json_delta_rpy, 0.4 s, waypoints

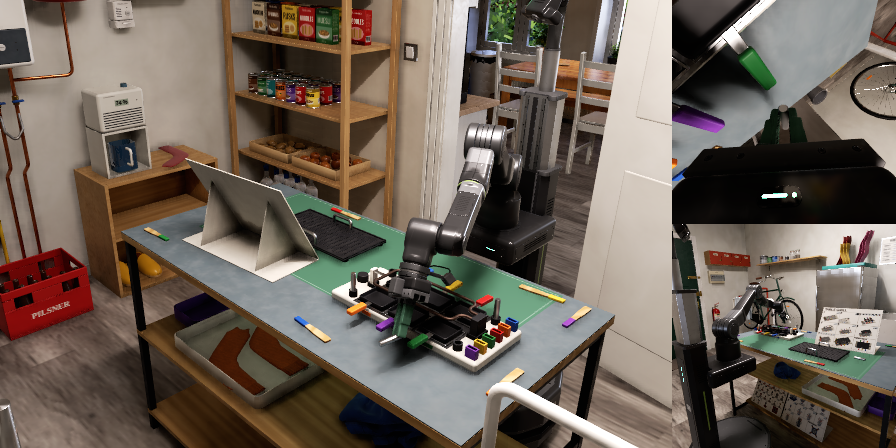R 878 260 86, 55 20 -81, 35 83 44, 12. Base. Camera 1829 1005 875, -65 -65 -40, -71 71 1

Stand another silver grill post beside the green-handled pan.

{"arm": {"position": {"x": -35.4, "y": 25.7, "z": 31.8}, "rotation": {"roll": 29.7, "pitch": 20.0, "yaw": -21.5}, "grip": 0.00}}
